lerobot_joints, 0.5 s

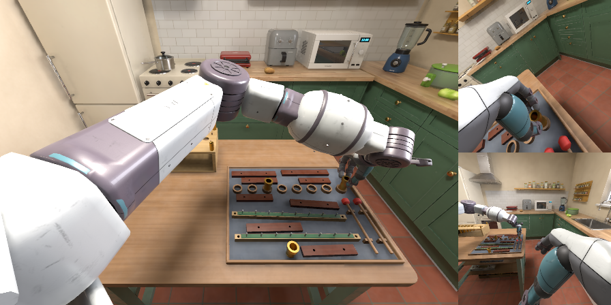R joints 14 58 64 111 117 -102 3, 401 -551 1152, -7 55 -83, 92 36 15, 119, tips 21 -13 152, 30 130 154, 6 130 155. L joints 122 22 -107 87 56 -81 104, 862 33 875, 0 0 -100, -85 -53 0, 24, tips 22 -36 153, 34 -80 154, 9 -80 154. Torso joints 406. Base. Head 40 38. Camera 212 56 1369, 60 51 -61, 65 -76 0
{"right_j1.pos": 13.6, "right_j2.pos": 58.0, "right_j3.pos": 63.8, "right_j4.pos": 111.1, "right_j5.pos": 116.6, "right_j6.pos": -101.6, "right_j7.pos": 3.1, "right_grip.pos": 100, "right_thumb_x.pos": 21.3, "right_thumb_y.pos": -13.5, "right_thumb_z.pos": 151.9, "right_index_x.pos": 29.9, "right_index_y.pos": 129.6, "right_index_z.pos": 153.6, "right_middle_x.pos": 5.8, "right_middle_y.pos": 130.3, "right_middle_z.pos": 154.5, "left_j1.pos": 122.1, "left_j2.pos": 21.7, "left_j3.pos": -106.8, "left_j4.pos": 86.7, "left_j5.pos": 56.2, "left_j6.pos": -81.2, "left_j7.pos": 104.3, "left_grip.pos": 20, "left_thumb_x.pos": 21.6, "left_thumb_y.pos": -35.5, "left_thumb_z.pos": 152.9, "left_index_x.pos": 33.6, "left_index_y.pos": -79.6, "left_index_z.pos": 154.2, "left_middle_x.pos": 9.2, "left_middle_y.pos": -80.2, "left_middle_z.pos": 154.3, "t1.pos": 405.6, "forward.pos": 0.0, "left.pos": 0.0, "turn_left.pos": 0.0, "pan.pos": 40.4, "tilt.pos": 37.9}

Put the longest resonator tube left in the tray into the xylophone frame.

{"right_j1.pos": 13.5, "right_j2.pos": 57.8, "right_j3.pos": 63.8, "right_j4.pos": 111.2, "right_j5.pos": 116.4, "right_j6.pos": -101.6, "right_j7.pos": 3.1, "right_grip.pos": 100, "right_thumb_x.pos": 21.3, "right_thumb_y.pos": -13.4, "right_thumb_z.pos": 152.0, "right_index_x.pos": 30.0, "right_index_y.pos": 129.5, "right_index_z.pos": 153.6, "right_middle_x.pos": 5.7, "right_middle_y.pos": 130.2, "right_middle_z.pos": 154.5, "left_j1.pos": 125.6, "left_j2.pos": 27.4, "left_j3.pos": -106.7, "left_j4.pos": 93.0, "left_j5.pos": 57.9, "left_j6.pos": -82.5, "left_j7.pos": 103.5, "left_grip.pos": 7, "left_thumb_x.pos": 22.6, "left_thumb_y.pos": -44.5, "left_thumb_z.pos": 150.9, "left_index_x.pos": 32.6, "left_index_y.pos": -75.6, "left_index_z.pos": 153.2, "left_middle_x.pos": 9.2, "left_middle_y.pos": -74.1, "left_middle_z.pos": 152.4, "t1.pos": 407.5, "forward.pos": 0.1, "left.pos": -0.1, "turn_left.pos": 0.0, "pan.pos": 40.4, "tilt.pos": 37.9}
